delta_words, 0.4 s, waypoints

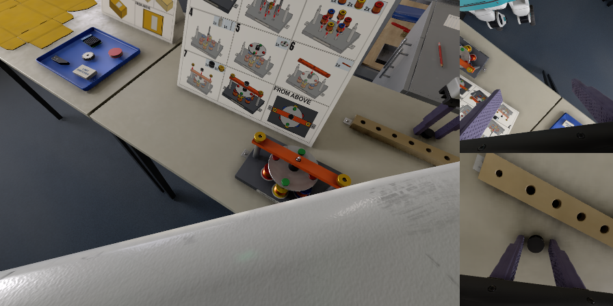R 577 492 355, 0 100 0, -97 0 25, 46. L -261 23 207, 0 100 0, -97 0 -24, 128. Base. Head -14 60. Camera 507, 0 87 50, 100 0 0

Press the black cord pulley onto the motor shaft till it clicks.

R right 0 tipaway 0 close 27 B500500500
